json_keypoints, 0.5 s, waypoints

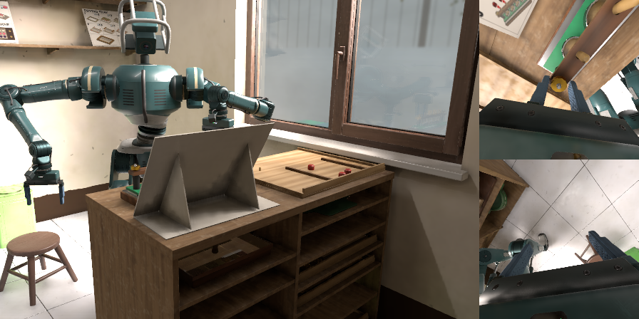R 281 -380 683, 0 0 -100, 0 -100 0, 110. L 395 284 904, 0 0 -100, -55 -84 0, 37. Base. Camera 1866 144 1244, -96 14 -25, 15 99 2
{"right": {"points": [281.1, -380.4, 803.5, 281.1, -315.4, 683.5, 281.1, -445.4, 683.5]}, "left": {"points": [395.6, 283.8, 1023.9, 379.7, 259.9, 903.9, 411.0, 308.0, 903.9]}, "base": [0.0, 0.0, 0.000]}

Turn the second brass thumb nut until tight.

{"right": {"points": [280.7, -381.0, 804.1, 280.9, -316.1, 684.1, 280.8, -446.1, 684.1]}, "left": {"points": [396.0, 284.0, 1024.5, 384.4, 266.8, 904.5, 407.1, 301.7, 904.5]}, "base": [0.4, -0.4, 0.001]}
